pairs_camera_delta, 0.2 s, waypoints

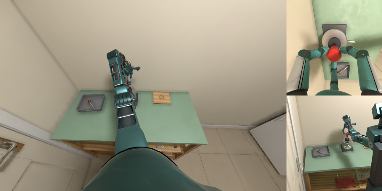R -123 -108 746, 0 66 75, -53 64 -56, 39, tips 0 -28 152, 23 13 152, -25 14 151. Base. Camera 714, 0 -66 -75

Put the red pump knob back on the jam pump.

position x=+0 y=-2 z=+1 rotation rx=+0.0 ry=+0.0 rz=+0.1 grip=+2 thumb thumb_x=+0 thumb_y=-2 thumb_z=+0 index index_x=+1 index_y=+1 index_z=+0 middle middle_x=-1 middle_y=+1 middle_z=+0 | base forward=+0 left=+0 turn_left=-0.1
